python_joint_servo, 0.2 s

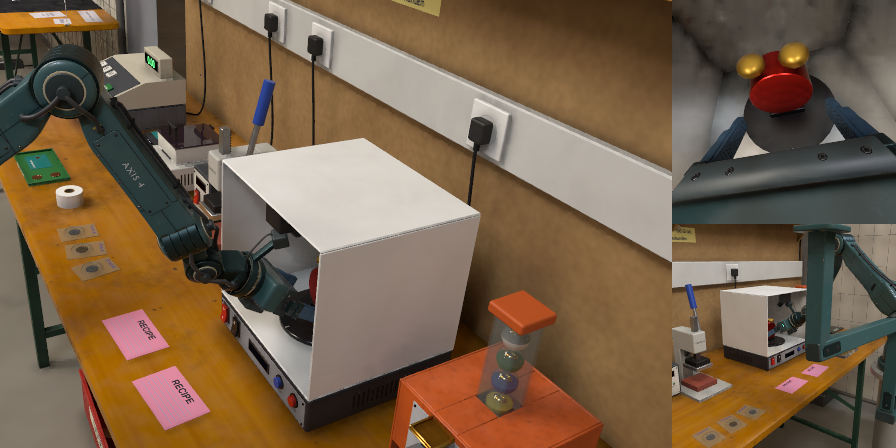R joints 21 47 109 -20 -29 -22, 603 -138 130, 83 0 -55, 0 -100 0, 110. Camera 91 -960 798, 49 73 -48, 85 -52 8
arm.servo_j([0.363, 0.816, 1.897, -0.344, -0.499, -0.379])
arm.gripper.move(0.110)

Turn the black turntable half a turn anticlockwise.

arm.servo_j([0.367, 0.808, 1.913, -0.347, -0.501, -0.385])
